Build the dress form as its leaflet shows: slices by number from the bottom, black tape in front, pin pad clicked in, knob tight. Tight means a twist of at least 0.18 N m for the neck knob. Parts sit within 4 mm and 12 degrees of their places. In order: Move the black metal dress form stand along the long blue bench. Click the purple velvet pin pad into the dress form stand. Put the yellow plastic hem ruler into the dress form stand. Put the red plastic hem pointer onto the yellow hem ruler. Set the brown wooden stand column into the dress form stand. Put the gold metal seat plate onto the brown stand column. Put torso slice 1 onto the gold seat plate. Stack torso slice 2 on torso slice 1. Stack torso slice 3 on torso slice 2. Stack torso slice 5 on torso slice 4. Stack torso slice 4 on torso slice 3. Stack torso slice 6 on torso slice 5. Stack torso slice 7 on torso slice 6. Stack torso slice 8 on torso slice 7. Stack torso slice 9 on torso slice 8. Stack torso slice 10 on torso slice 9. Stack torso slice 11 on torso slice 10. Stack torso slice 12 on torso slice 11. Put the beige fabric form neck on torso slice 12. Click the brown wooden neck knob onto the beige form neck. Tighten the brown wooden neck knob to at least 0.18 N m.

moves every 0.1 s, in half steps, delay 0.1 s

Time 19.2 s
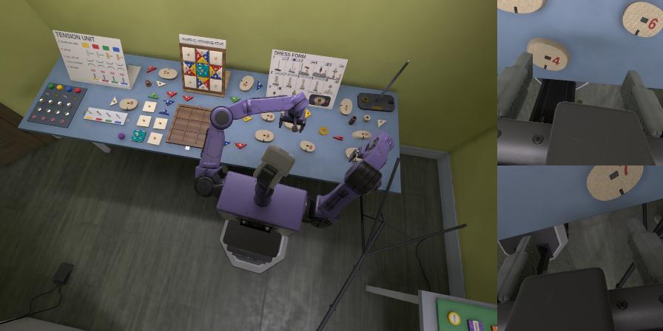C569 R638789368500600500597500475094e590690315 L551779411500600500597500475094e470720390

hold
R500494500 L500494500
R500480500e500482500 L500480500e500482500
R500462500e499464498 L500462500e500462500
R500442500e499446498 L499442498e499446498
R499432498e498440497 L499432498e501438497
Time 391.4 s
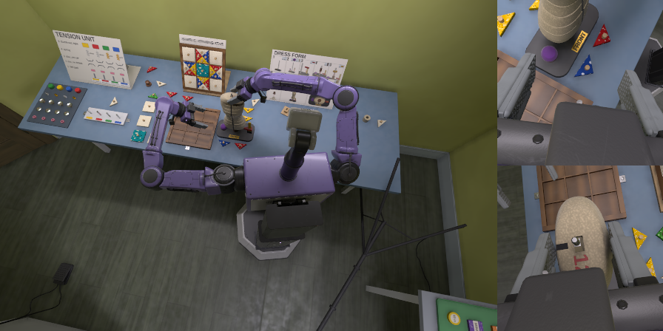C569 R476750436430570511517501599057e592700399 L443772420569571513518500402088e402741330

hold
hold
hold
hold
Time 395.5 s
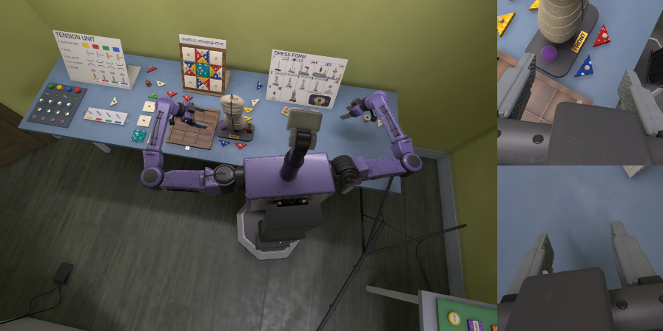C569 R634798445462589524559503581062e669751349 L443772420569571513518500402088e402741330

R654556508496514489500
R654554508494514489500
R653554506494514491500
R651552507494514491500
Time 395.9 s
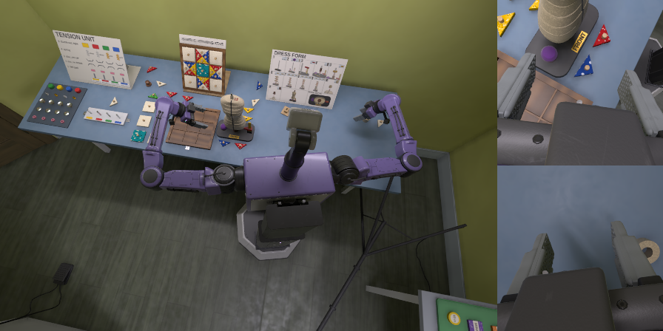C569 R656806447468592524564502577062e669750350 L443772420569571513518500402088e402741330

R639548507496512490500
R619538508498512490500
R581524509
R546512506
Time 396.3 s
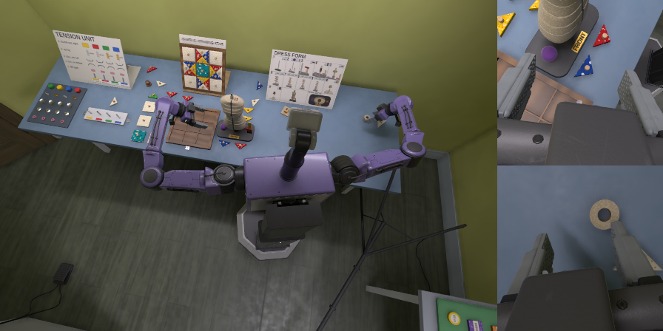C569 R677814448473593524569502572062e668738359 L443772420569571513518500402088e402741330

hold
hold
R502500502500500498500
hold
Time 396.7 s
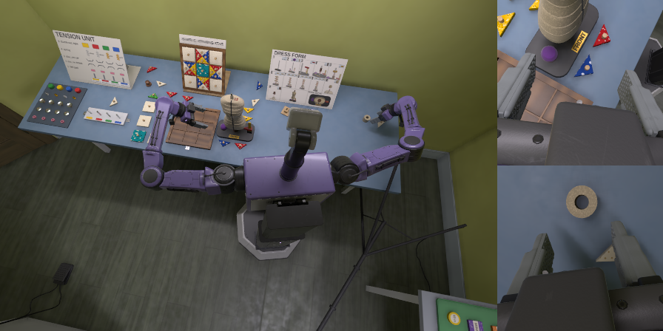C569 R683816449475594524571500571062e666736362 L443772420569571513518500402088e402741330

R500500500
R498502502
R485516519
R472534537
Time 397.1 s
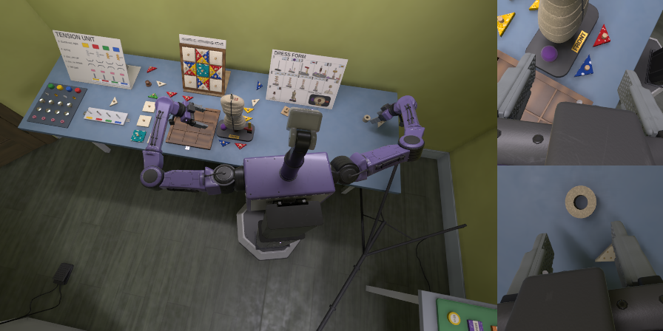C569 R683816449476594524570500571062e666736363 L443772420569571513518500402088e402741330

R464552549
R463562547
R475564533
R487560518
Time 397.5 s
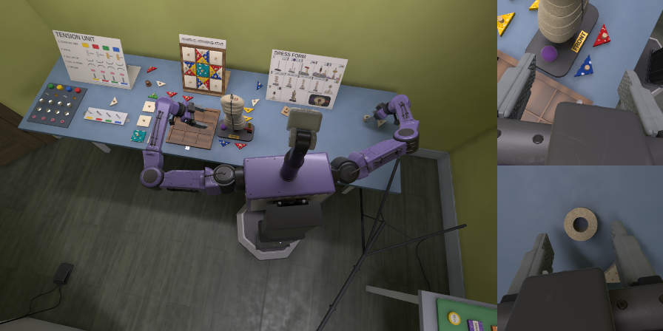C569 R679820454476594524570500571062e663734371 L443772420569571513518500402088e402741330

R495544507
hold
hold
hold
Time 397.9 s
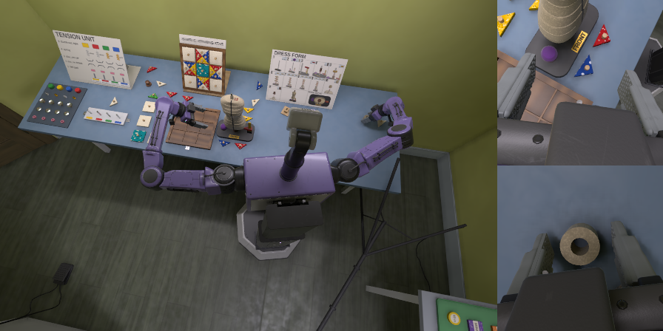C569 R677829457475594524570500571062e660737377 L443772420569571513518500402088e402741330

hold
R500500498500500498460
R500500500500500498460
R500500500500500500460
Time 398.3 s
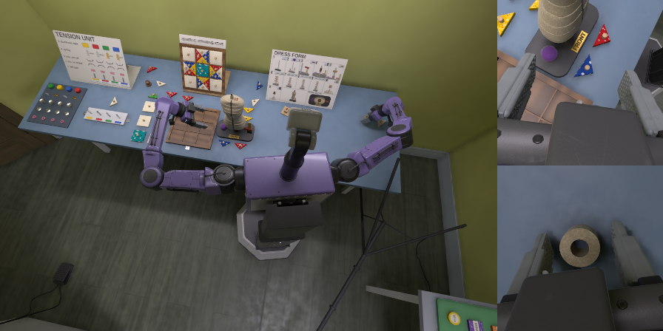C569 R677830457476594524570500571062e660737377 L443772420569571513518500402088e402741330

R500500500500500500463
R500496500
R500478500
R502456500
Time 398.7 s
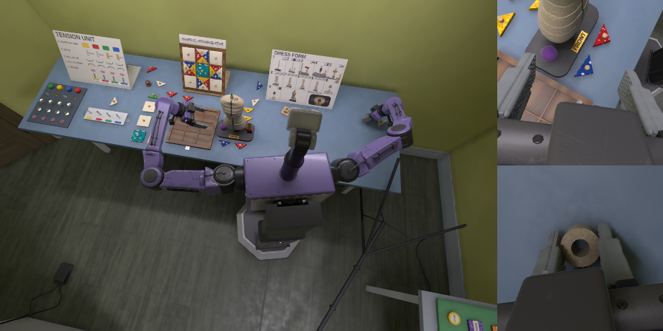C569 R677830457476594524570500571037e660737377 L443772420569571513518500402088e402741330

R500438500
R500434498
R498450500
hold
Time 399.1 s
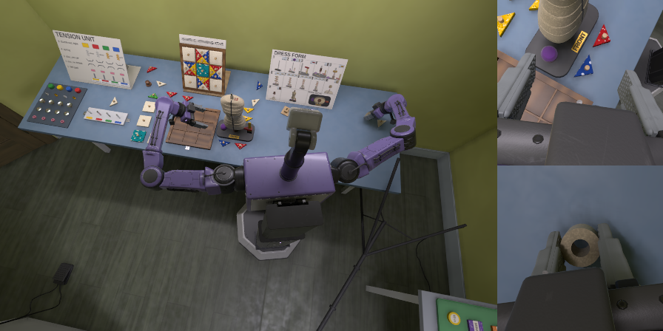C569 R677822457476594524570499571037e662734374 L443772420569571513518500402088e402741330

R500490500
hold
hold
hold
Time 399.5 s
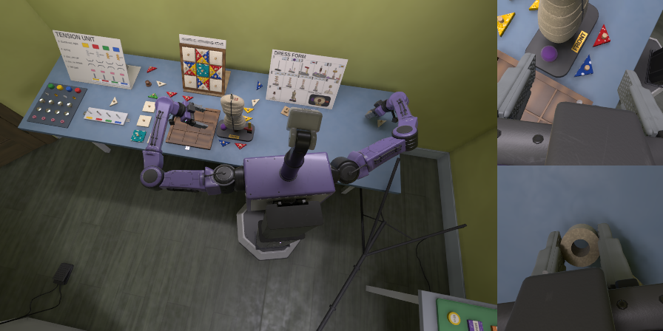C569 R677819457476594524570500571037e662733373 L443772420569571513518500402088e402741330

R472480489500496500500e513496469
R443460477500494500500
R411440465500488500500
R391428458500486502500e535538399
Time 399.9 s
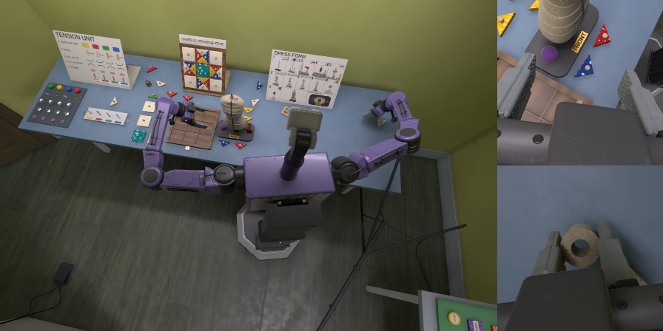C569 R673816455476594524569500572037e663732369 L443772420569571513518500402088e402741330

R375424457500482502500e530594405
R369422460500482502500e521616423
R369420460500482500500e509600448
R375416457500484498500e504554463
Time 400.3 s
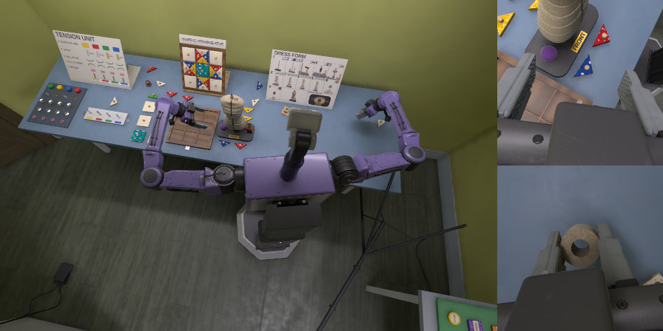C569 R654805449473594522563500578037e669742354 L443772420569571513518500402088e402741330

R378416452500486498500
R376414450500484500500
R376416450498484500500
R376416450498482500500
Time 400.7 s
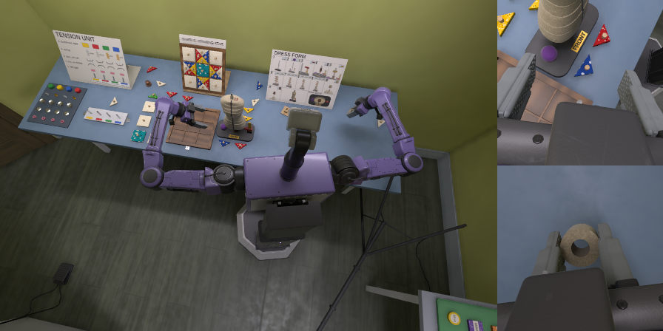C569 R635792442472594520557499582037e669749349 L443772420569571513518500402088e402741330

R376418452498482500500
R374418453498482500500
R374418451498484502500
R374416451498484502500
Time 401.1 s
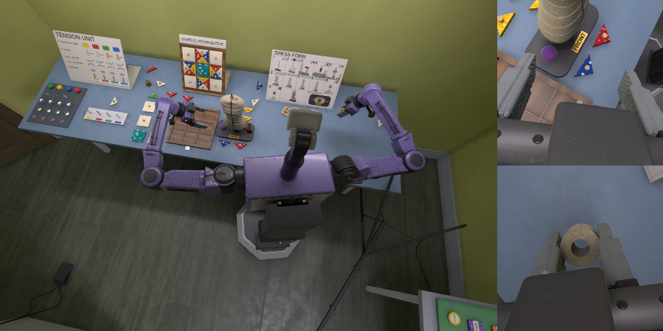C569 R617779434471594518549499587037e669746351 L443772420569571513518500402088e402741330

R376416450498484502500
R374418453498482500500
R374418453498482500500e479408544
R372418451498482500500
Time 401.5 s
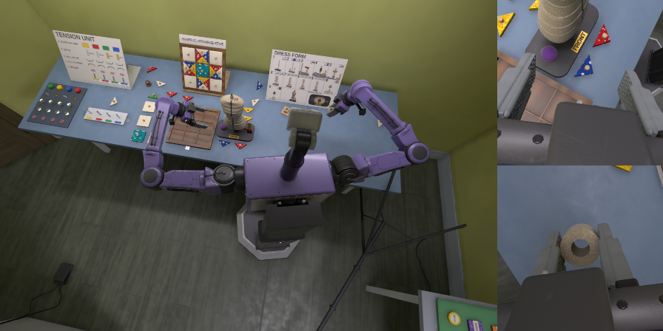C569 R598766427470594515542499591037e668735356 L443772420569571513518500402088e402741330

R372418451498484502500
R372420451500484502500
R372420451498484502500
R372420451498482502500
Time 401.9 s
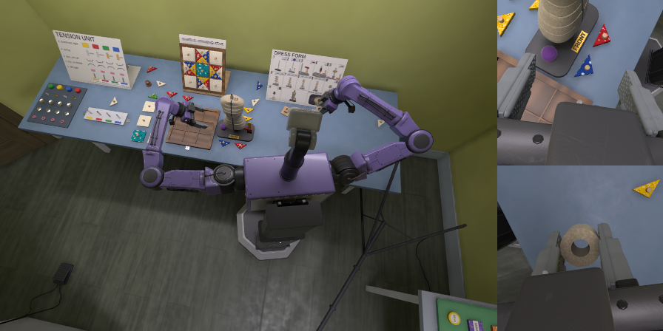C569 R579754420469594512534499594037e663720363 L443772420569571513518500402088e402741330

R370418451498482502500
R370418451498482502500e423404534
R370418451500482502500e416412531
R374420451500484502500e413420527
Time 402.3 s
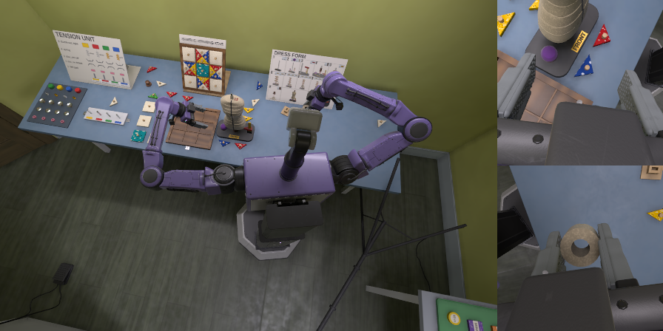C569 R560742413468594509526499597037e653704368 L443772420569571513518500402088e402741330

R387426454498484502500
R404438462498488502500
R434458473498490502500
hold
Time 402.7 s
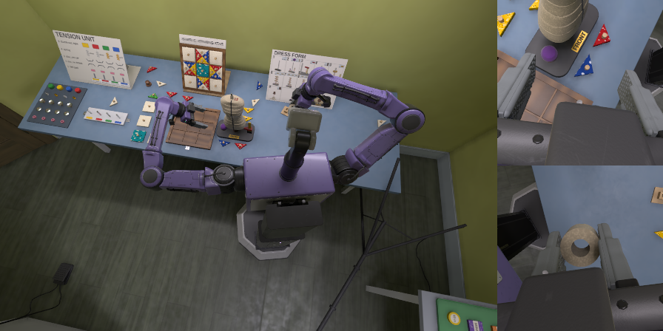C569 R543731406467594507518499598037e640692371 L443772420569571513518500402088e402741330

R485490494
hold
hold
hold
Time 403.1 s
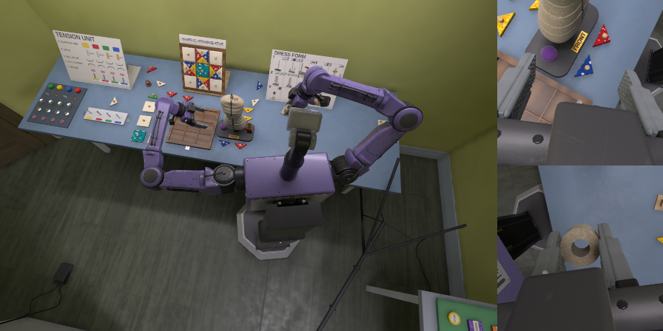C569 R540729405466594506517500599037e636690372 L443772420569571513518500402088e402741330

hold
hold
E508501
E531504
E565508
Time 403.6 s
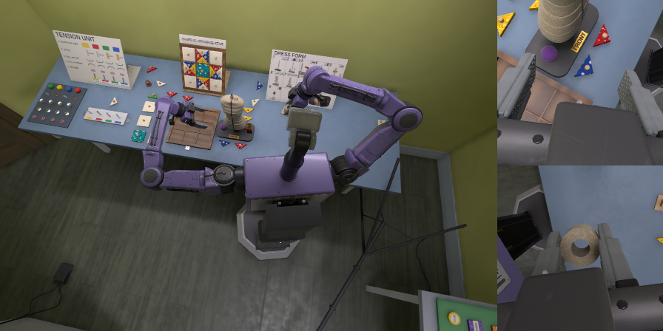C569 R540729405466594506517500599037e636690372 L443772420569571513518500402088e402741330

E598513
E621516
E626517
E613515
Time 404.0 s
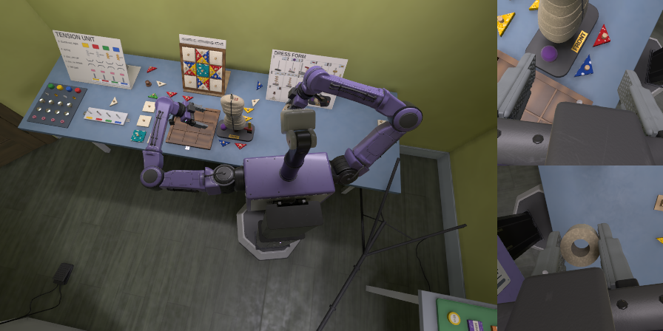C569 R540729405466594506517500599037e636690372 L443772420569571513518500402088e402741330

E582511
hold
hold
hold
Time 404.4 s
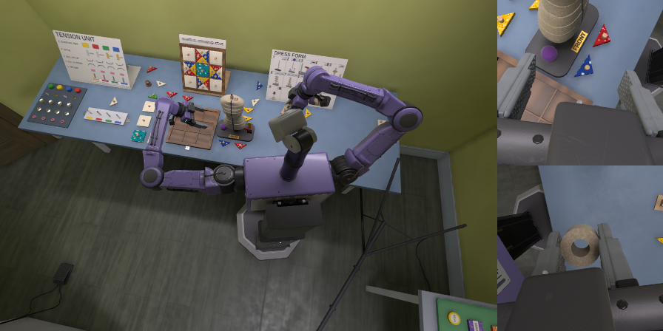C569 R540729405466594506517500599037e636690372 L443772420569571513518500402088e402741330

hold
hold
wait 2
B499500502
B498500508
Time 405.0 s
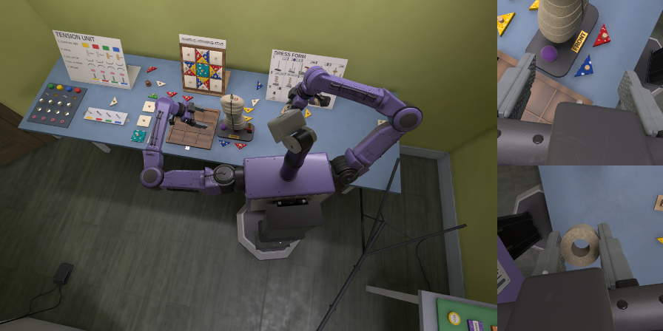C569 R540729405466594506517500599037e636690372 L443772420569571513518500402088e402741330

B495500518
B493500529
R498500496 L498500496 B490500539
B488499548
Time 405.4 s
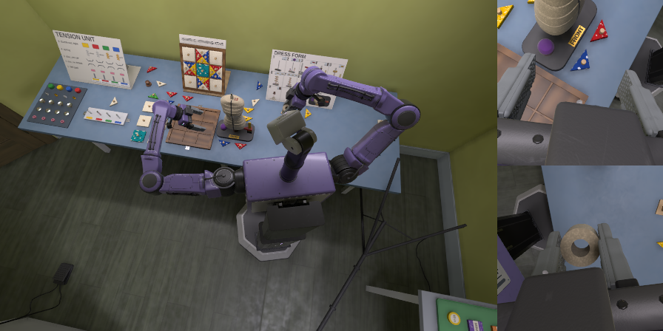C569 R538729404466594505514500599037e634690374 L440772416569571515521500402088e402741322

L498500496 B485499557
B483499564
L498498496 B482499570
R499498499 B480499576
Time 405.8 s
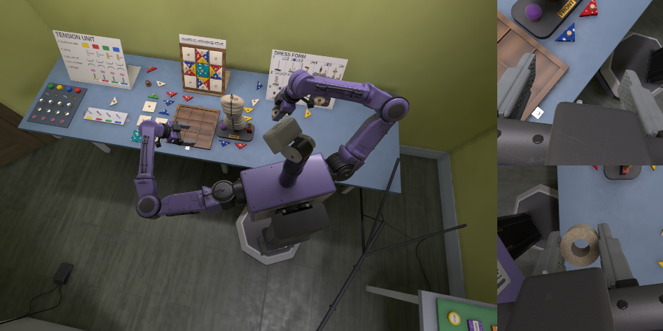C569 R525729397466594499497500600037e625690383 L426773393566571526536500407088e403741296

B479498581
B478498585
B477498588
B477498588
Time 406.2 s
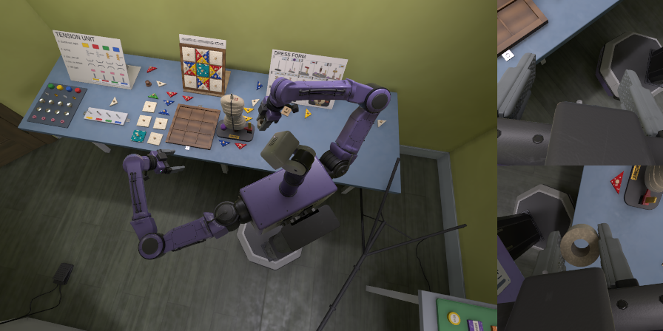C569 R511729386467594493478500598037e610689392 L415772363560571538553500415088e413741259

B477498588
B477498587
B477498585
B478498582
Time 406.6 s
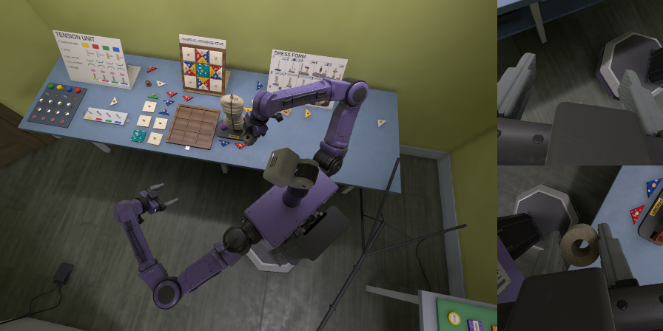C569 R496729365470594484453500588037e592689399 L409772317547571553575500433088e433741221

R502500499 B480498577
B482498570
B483499564
B485499556
